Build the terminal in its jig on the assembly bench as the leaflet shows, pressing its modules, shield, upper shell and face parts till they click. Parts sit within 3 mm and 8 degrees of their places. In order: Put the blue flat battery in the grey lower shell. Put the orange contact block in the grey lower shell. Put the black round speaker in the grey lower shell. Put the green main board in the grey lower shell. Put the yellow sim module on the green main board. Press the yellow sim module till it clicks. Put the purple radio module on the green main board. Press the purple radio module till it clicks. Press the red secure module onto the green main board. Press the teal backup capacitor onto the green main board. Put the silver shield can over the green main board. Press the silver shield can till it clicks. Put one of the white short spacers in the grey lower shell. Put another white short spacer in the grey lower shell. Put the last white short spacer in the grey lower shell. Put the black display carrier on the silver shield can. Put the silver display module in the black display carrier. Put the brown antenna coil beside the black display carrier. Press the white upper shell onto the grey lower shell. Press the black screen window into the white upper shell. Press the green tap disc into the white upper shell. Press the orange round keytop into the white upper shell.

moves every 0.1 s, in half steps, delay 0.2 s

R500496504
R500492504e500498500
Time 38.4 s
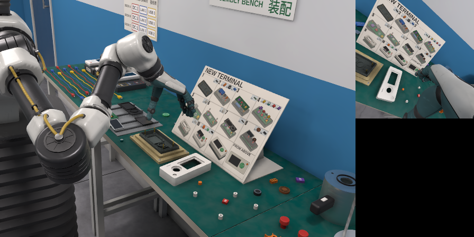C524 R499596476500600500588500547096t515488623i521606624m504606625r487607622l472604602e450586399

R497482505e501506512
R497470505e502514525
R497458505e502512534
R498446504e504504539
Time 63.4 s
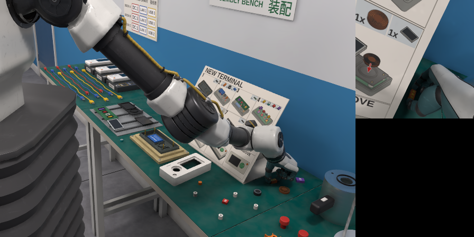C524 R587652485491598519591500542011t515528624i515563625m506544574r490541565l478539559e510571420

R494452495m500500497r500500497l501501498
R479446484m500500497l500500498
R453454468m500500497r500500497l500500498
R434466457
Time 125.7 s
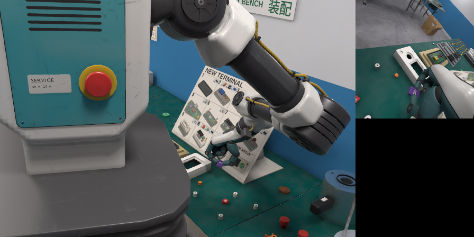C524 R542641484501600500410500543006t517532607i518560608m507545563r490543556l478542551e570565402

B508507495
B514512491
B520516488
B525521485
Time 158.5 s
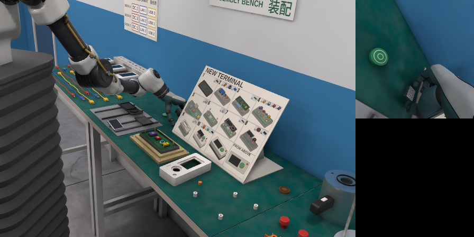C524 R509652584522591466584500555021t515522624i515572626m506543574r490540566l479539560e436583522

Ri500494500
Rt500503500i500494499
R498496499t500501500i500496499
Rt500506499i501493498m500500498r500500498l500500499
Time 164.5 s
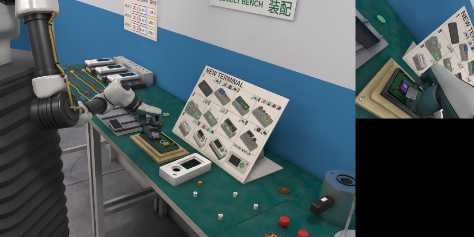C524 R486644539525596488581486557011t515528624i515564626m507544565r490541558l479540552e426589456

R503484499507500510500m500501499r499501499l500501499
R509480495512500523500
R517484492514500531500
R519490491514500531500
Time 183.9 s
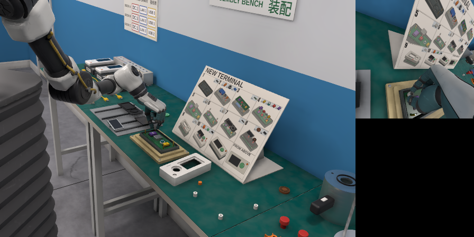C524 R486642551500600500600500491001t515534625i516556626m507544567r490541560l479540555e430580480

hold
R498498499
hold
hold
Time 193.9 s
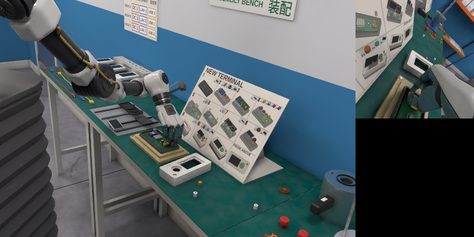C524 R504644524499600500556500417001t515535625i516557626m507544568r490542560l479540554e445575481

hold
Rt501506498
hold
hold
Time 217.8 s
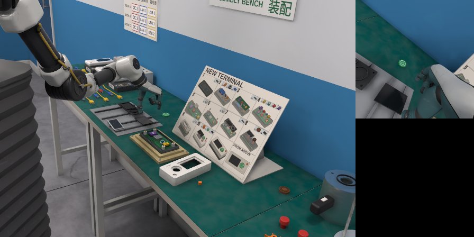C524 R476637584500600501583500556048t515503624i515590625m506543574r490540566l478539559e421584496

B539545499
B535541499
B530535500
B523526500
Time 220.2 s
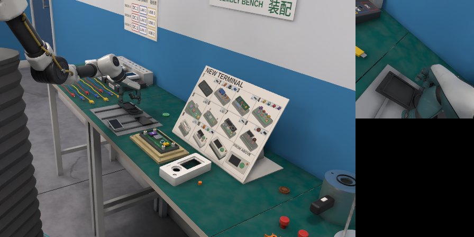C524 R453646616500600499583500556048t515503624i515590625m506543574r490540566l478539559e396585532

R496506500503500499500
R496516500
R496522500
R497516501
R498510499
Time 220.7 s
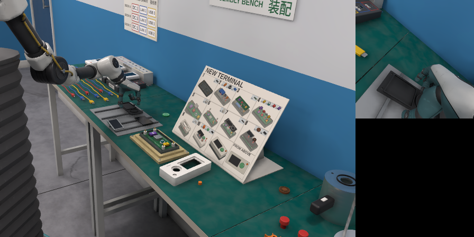C524 R453648616500600501583500556048t515503624i515590625m506543574r490540566l478539559e396585532

R498504499t500506500i500495500
hold
R498498499i500495500
Rt500505500i500495500
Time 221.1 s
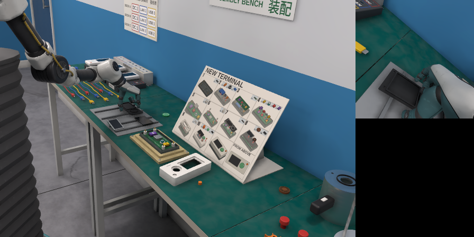C524 R453651617500600501583500556047t515504624i515589625m506543574r490540566l478539559e396584533

Rt500504500i500495500
Rt500504500i500495500
Rt500499500i500499500
Rt500504500i500495500m500500499
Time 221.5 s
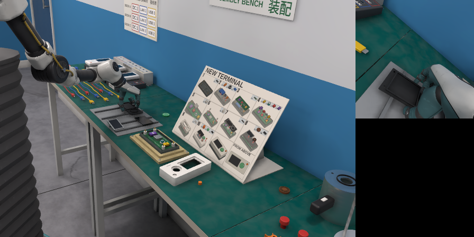C524 R453651617500600501583500556037t515511624i515582625m506543574r490540566l478539559e396584533

R498494499t501509499i501491499m500500497r500500497l501501498
R498488499t501512499i501489499
R499474497m500500497r500500497l501501497
R499456493t501513499i501488499m500500497r500500497
R510450469m500500497l500500498
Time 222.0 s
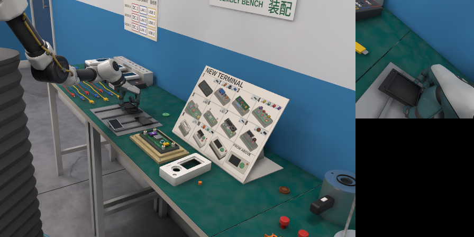C524 R453650617500600501583499556035t515512624i515580625m506543572r490540563l479540558e396584533

R529456432t500513499m500500497r500500497l500500498
R543470401m500500497l500500498
R549480388m500500497r500501497l500501498
R550486386
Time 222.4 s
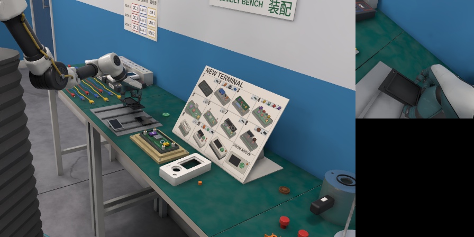C524 R457642608500600501583499556035t515512624i516580625m506543568r490540560l479540555e398588525

R550486386t501512499m500500497r500501498l500501498
R549486388
R549486388
R550486386m500501499r500501499l500501499
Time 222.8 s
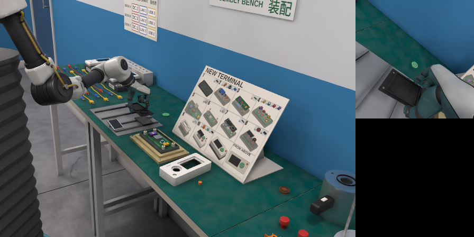C524 R468639584500600501583499556035t515512624i516580625m506543564r490541558l478541553e408591502

R550484386
R550486386
R550486386
R548486390
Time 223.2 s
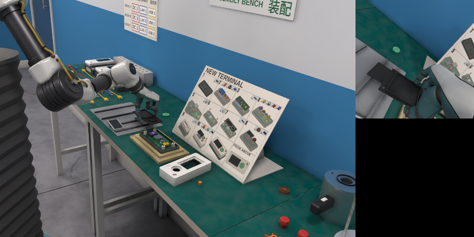C524 R478637561500600501583499556035t515512624i516580625m506544563r490542557l478542551e423582476

R545486402
R537492420
R523510449
R510522474
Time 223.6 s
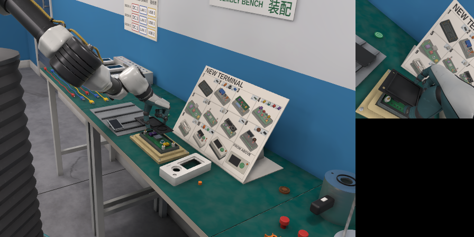C524 R489634539500600501583499556035t515512624i516580625m506544563r490542557l478542551e441556456

R502518490
hold
hold
hold
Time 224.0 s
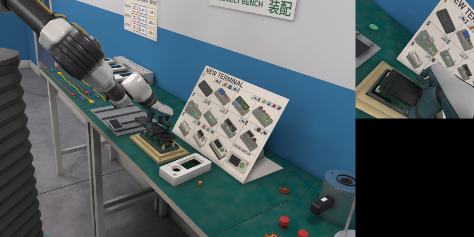C524 R491638534500600501583499556035t515512624i516580625m506544563r490542557l478542551e443550454

hold
hold
R498496504
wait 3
R497508505502500501500
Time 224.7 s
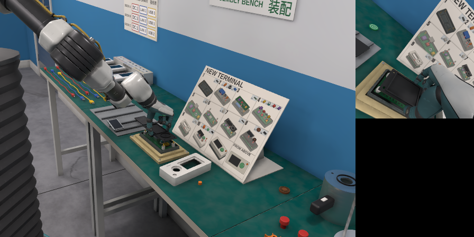C524 R491638534500600501583499556035t515512624i516580625m506544563r490542557l478542551e442551454

R495518511503502503500t502512499i500488499m500501500r500501499
R494514508
hold
hold
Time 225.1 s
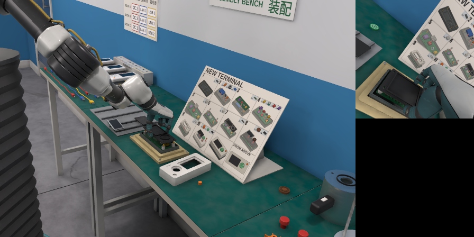C524 R490641535498600502583500556035t515512624i515580625m506545563r490543556l478542551e440555455

hold
R499498502
R498500504500498500500
R498502504
R499506502
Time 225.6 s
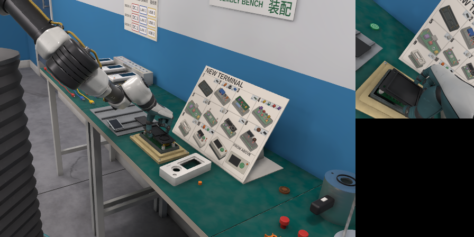C524 R490641536498600502583500556036t516512624i514580625m506545563r490543556l478542551e439557455

R498508499
R497510501t499513499
R499496502
Rt500512498i501490498
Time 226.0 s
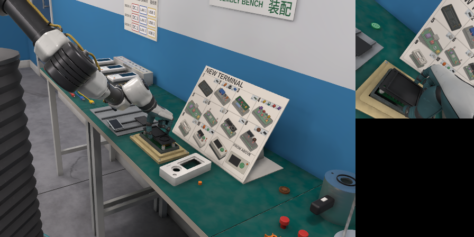C524 R490643536498600502583500556034t516513624i515579625m506545563r490543556l478542551e438559456

hold
R497498501t501513498i501491499
Rt501512498
hold
hold
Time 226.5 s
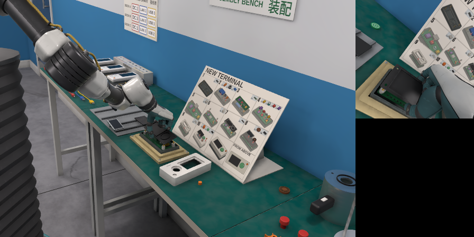C524 R491642536498600502583500556027t515517624i515572624m506545563r490543556l478542551e438559456

R496498500497498497500
R495498497494498495500
R495498497
R495500497
hold
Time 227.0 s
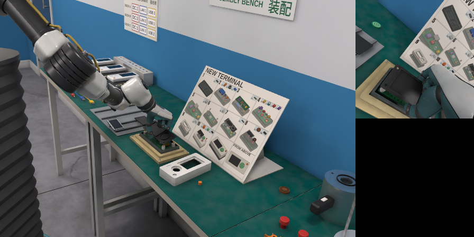C524 R490642535500600500582500557027t515517624i515572625m506545563r490543556l478542551e437559455

hold
hold
R499498502498500499500
R499498502496502498500
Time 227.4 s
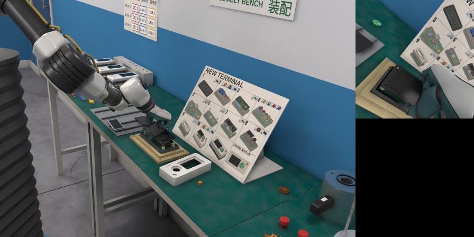C524 R490643535501600499582500557027t516517624i515572625m507545563r490543556l478542551e437560455

R499498502495502496500
R499500502t502512499
R499502502
R500502500
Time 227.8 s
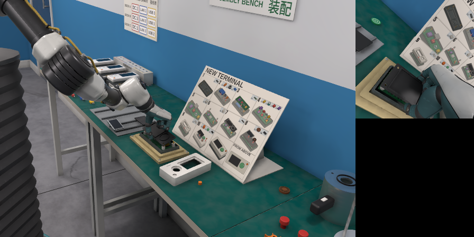C524 R490643535502600497583500556027t516517624i515572625m507545563r490543556l478542551e436561456

R497502501
hold
hold
hold
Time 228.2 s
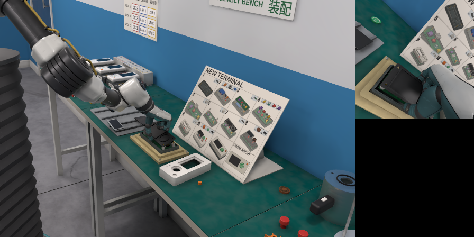C524 R490644535503600497583499556026t517517625i515572625m507545563r490543556l478542551e435562456

hold
Rt500508499i500495500
Rt500502500i500499500
R499498502500502500500t500498500i500501500
Rt500498500i500502500
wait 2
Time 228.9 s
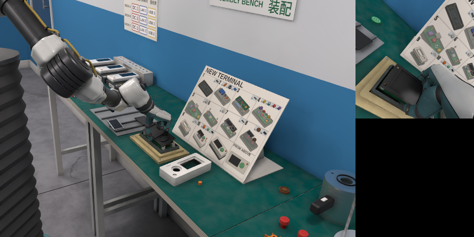C524 R490644535503600497583500556029t516515625i515574625m507545563r490543556l478542551e435563456

Rt500497500i500502500
Rt501497500
R499496502t500495500i500504500m500499502r500499502l500499501
R501496503t499498500i500504500m500498506r500498504l500498503
Rt499498499i500505500m500498507r500499503l501498505
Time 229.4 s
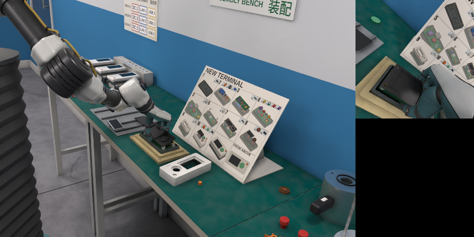C524 R490644535503600497583500556033t516513625i515576625m506545563r490543556l478542551e435563456

R501498503i500504500m500499507r500499506
R501498503t499498500i500505500m500500505l500500503
Ri500505500m500501504l500500502
R500498504t500496500i500509500r500500502l500500502
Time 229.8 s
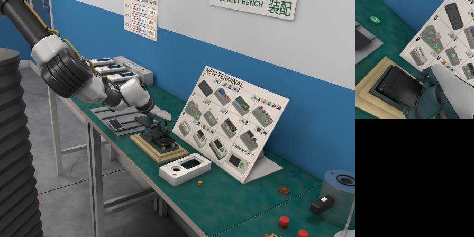C524 R490644535502600497583500556037t516510624i515581625m507543570r490541560l478540556e435563456

R502498505t500497500i500510500r500500502
Ri500512500
Ri500513500r500500502l501500501
Ri499515500
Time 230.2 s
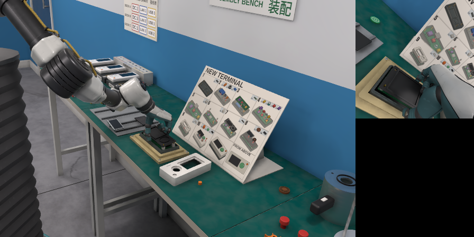C524 R490644535503600497583500556041t515507624i515581625m506544574r490541564l478540558e435563457

Ri499516499
Ri499517499l500499501
Ri499519498
Ri499520498
Ri500521497
Ri500523497
Ri500524497
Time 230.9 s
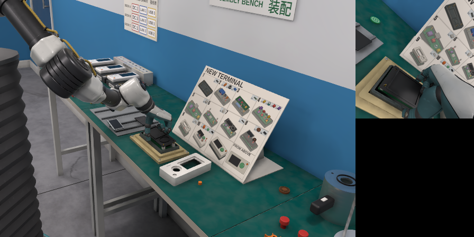C524 R490644535503600497583500556042t515506624i515581626m506544574r490541566l479539560e435563457

R504498506i499524497
Ri499525496
R506496507i499526496
Ri499526495
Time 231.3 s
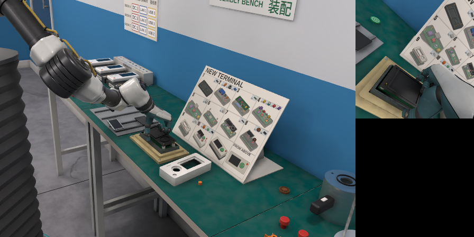C524 R490644534502600497583500556043t515506624i515583626m506544574r490541566l479539560e435563457

R506494507i499527495
Ri500492501
Ri501482504
Ri501482503
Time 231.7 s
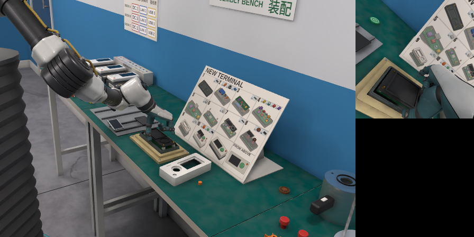C524 R491644535502600497583500556055t515506624i514608621m506544574r490541566l479539560e435563457

Ri500491501
hold
R499492502
R499470502
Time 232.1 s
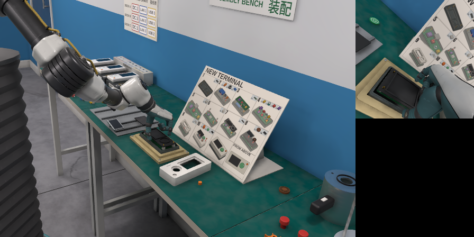C524 R491643535503600497583499556046t515506624i515589625m506544574r490541566l479539560e436563457

R492446507i500498500
R459450532499498502500t500505500i501493500m500500499r500500499l500500499
R423472557t500503500i500497500m500499500
R400494575501498503500t500506500i500494500
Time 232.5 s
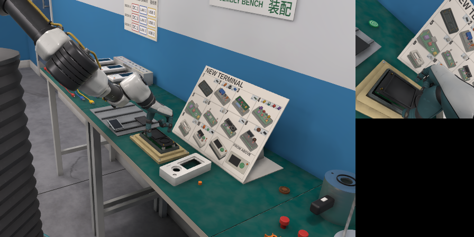C524 R491638536503600497583499556045t515506624i515588625m506544574r490541566l479539560e440556455

R390508582t500499500i500499500m500500501
R386516586502498501500t500501500i500501500r500500501l500500501
R388516585502498501500i500499500
R391516584502498501500t500502500i500500501
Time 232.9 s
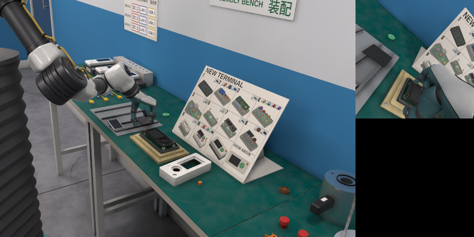C524 R472636549501600498582500557037t515510624i515582625m506543574r490541566l478539559e427573460

R396518578503498503500t499500500i500499500
R421526558t500505500i500495500m500500499r500500499l501500499
R454530534t501500500i500500499m499500500l501500500
R481522513t500501500i500501500
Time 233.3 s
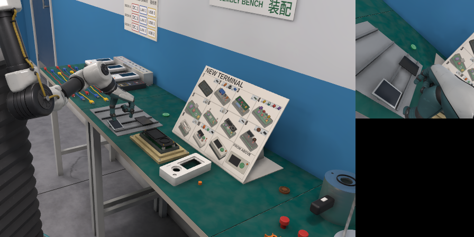C524 R450640565500600499582500558037t515511624i515582626m506544575r490541566l478539560e399592477

R494508504
hold
Rm501500500
hold
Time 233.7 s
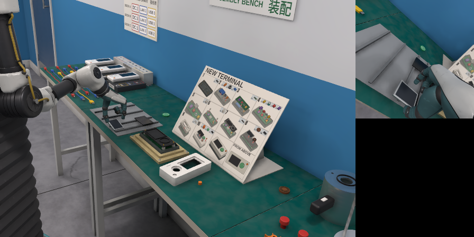C524 R444644570500600499582501558036t515512624i515582625m506544574r490541566l479539560e391595482

R498502499500506500500
R498510499501516498500
R500518500501520498500
R498522499500518500500
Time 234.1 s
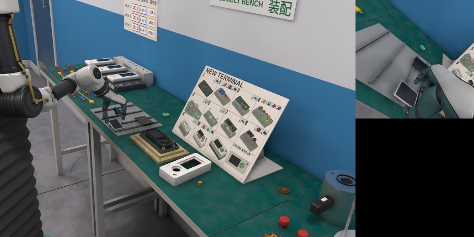C524 R444645570500600500583500556036t515512624i515582625m507544574r490541566l479539560e391595482

R500518500500510500500
R499510502
R499504502t500505500i500495500
hold
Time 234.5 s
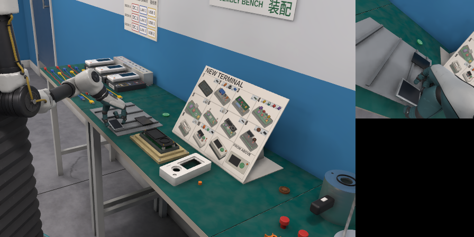C524 R444649569500600500588500547036t515512624i515582625m507544574r490541566l479539560e389595485

Ri500495500
Rt500504500i500495500
Rt500504500i500495500
Rt500504500i500495500
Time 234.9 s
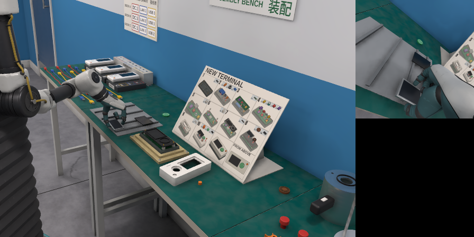C524 R444650570500600500588500547029t515516624i515577625m507544574r490541566l479539560e388596485

Rt500502500i500498500
Rt501506499i501494499m500500498r500500499l500500498
R498494499t501510498i501489498m500500497r500500497l500500497
R498484499500502500500t500511498i501489498m500500497
R501466498t500512498i501487498m500500497r500500497l501500497
R510450493500500500500m500500497r499500497
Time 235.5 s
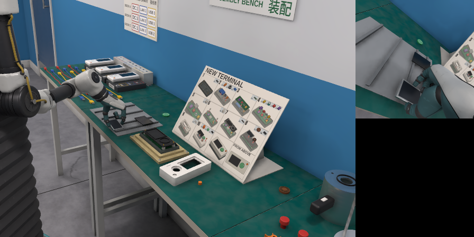C524 R444649569500600500588500547025t515519624i515574625m507544573r491541564l479539558e388596485

R541452473500496500500t501507499i501493499m500500497l501501498
R574460450500494500500t500506499i500495499m500500497r500500497l500500498
R482508511500502500500t500498502i499502502m500500506r500500505l500500505
Rt499498502i499503502
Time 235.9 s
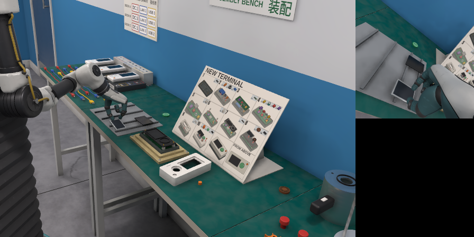C524 R448642567500600500588500547007t516531622i516561623m507544569r490540561l479539555e394594481

Rt499499502i499501502
Rt500504501i500497501l500500501
Rt500505500i500495500
R503498499t500506500i501494500
